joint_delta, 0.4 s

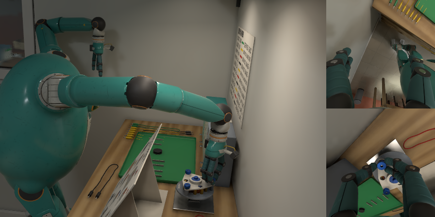R joints 98 80 -103 78 -71 70 -15, 509 -457 102, 0 0 -100, -88 -47 0, 16, tips 0 -17 145, 12 16 147, -12 16 146. L joints 85 122 -49 132 -56 95 -53, 253 376 298, 0 0 -100, 0 -100 0, 126, tips 0 75 145, 12 -74 147, -12 -74 147. Torso joints 471. Base. Camera -51 -1385 691, 34 89 -31, 94 -34 7

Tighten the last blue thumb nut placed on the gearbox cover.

R526495461495518488927484t500506498i500494498m500495498 L501501501500501500500500 B500500500
